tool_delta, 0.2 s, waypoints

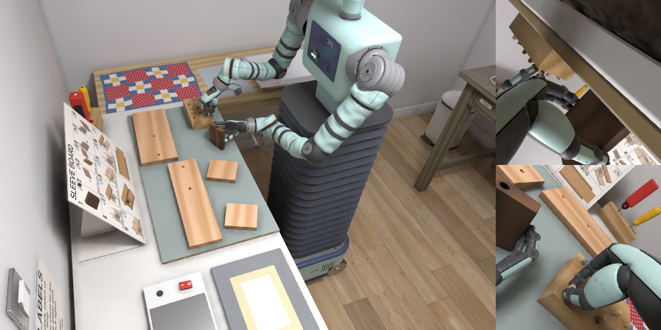R -109 936 1227, 0 100 -1, -94 0 -35, 0, tips 14 32 104, 13 47 105, 5 37 52. L -68 949 1113, -72 1 -69, 69 -1 -72, 64, tips 13 2 105, 18 -74 106, 3 -75 106. Base. Camera 1867, 3 70 71, 100 -5 0

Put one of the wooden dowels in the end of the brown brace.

R500500498t501509497i501490496m500500500 L500500500500500500485t501475500i500517499m500509499 B500500500
